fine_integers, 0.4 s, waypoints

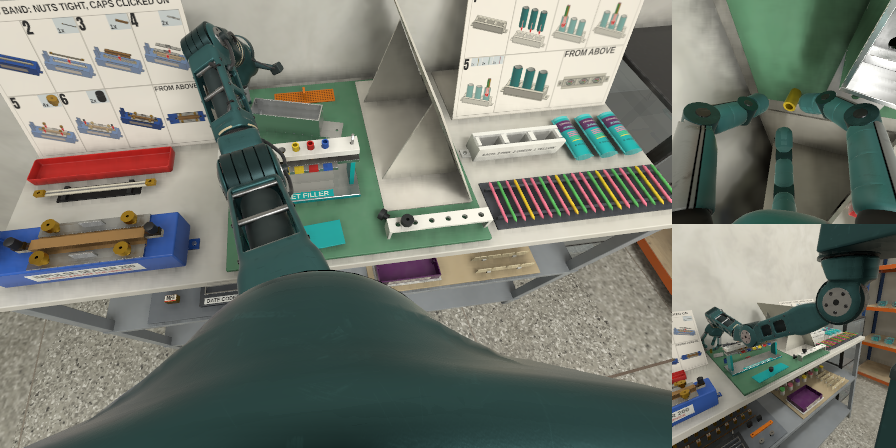R 777 161 55, 38 22 -90, -78 60 -18, 35, tips 0 -26 152, 22 13 153, -22 13 152. Base. Head -7 62. Camera 94 -8 574, 47 -6 -88, -12 -99 0
77743,16103,5497,-12322,23868,296,3451,0,-2569,15227,2208,1275,15258,-2206,1274,15224,0,0,0,-1214,10818

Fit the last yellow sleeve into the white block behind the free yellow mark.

77763,16540,3381,-12311,23865,303,3468,0,-2589,15235,2225,1311,15269,-2222,1310,15205,0,2,0,-1212,10818
